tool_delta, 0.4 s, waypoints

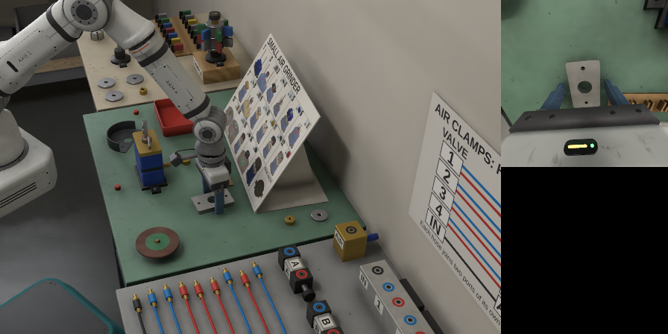R -85 1113 1289, 1 100 0, -39 1 92, 75. Base. Camera 1128, 0 62 79, 100 -1 0

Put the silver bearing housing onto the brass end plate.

R500501500500500500468 B500500500
